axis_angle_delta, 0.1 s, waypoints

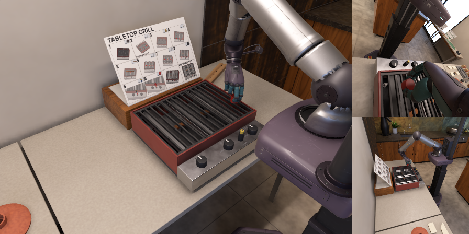R 443 -123 187, 0 0 -100, -79 62 0, 24, tips 16 26 124, 24 64 125, 6 65 125, -10 43 56, -22 42 51. Base. Camera -126 641 833, 61 -48 -64, -62 -79 1

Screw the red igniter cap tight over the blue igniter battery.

position: -2.1 1.7 0.0; rotation: -0.01 0.00 1.00 15.9; gripper: 1.0; thumb: 0.0 1.6 -0.4; index: -0.1 -0.7 -0.2; middle: 0.0 -0.7 -0.2; ring: 0.1 0.0 0.0; little: 0.0 0.0 0.0
base: 0.0 0.0 0.0
